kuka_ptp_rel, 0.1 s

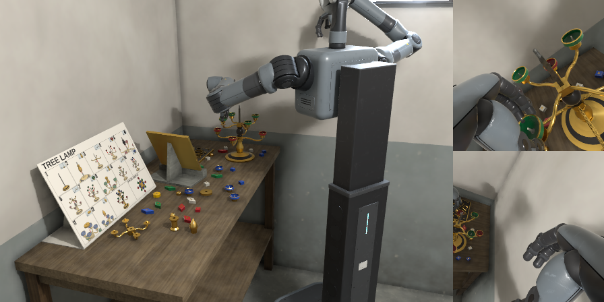R joints 25 94 28 128 104 -97 40, 422 -290 642, 0 1 -100, 99 16 1, 58, tips 17 10 123, 27 84 124, 6 84 124, -13 40 66. L joints 50 41 -48 81 64 -55 -4, 693 131 237, 1 1 -100, -73 68 0, 31, tips 17 -23 123, 26 -70 124, 6 -72 124, -13 -42 57. Torso joints 828. Base. Camera -1143 1171 810, 82 -47 -34, -50 -86 -2

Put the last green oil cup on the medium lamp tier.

R: GRIP(57.3)
L: PTP_REL {A1 -0.09, A2 -0.25, A3 -0.09, A4 -0.50, A5 -0.01, A6 0.31, A7 -0.33}
L: GRIP(16.6)
